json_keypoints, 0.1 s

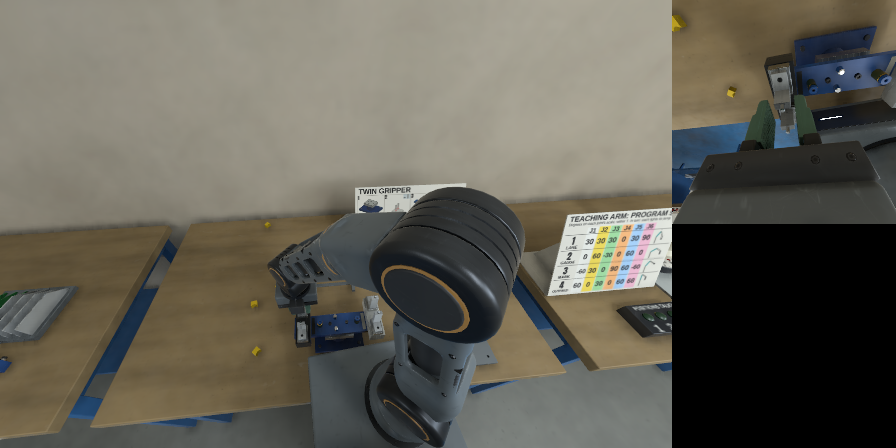R 292 201 179, -1 0 -100, -6 -100 0, 27. Base. Head -10 46. Camera 19 152 763, 68 -12 -72, -17 -98 0
{"arm": {"points": [292.7, 200.3, 298.7, 293.3, 224.1, 178.8, 290.7, 177.1, 178.7]}, "base": [0.0, 0.0, 0.000], "head": [-0.175, 0.803]}

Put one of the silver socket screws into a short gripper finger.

{"arm": {"points": [299.7, 184.5, 316.9, 300.1, 208.4, 197.0, 297.9, 161.4, 196.9]}, "base": [0.1, 0.0, 0.000], "head": [-0.172, 0.804]}
